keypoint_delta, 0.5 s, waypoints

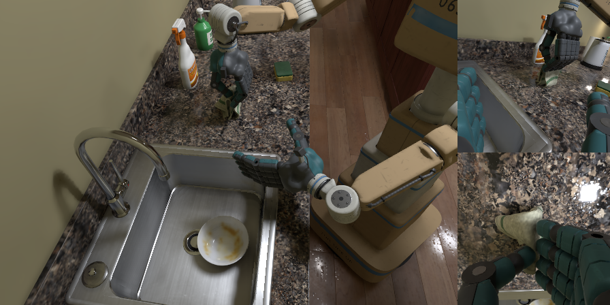R -43 680 833, 0 100 0, 97 0 -22, 0, tips 0 -11 176, 43 14 182, 14 14 182, -14 14 182, -43 14 182. L 63 661 567, -57 11 81, 78 -23 58, 156, tips 0 97 180, 43 -93 183, 14 -93 183, -14 -93 183, -43 -93 183. Camera 1650, -6 77 64, 100 8 0

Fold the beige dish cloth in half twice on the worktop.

R495505502500501499500501499t500511495i500495498m500495498r500495498l500495498 L500500500
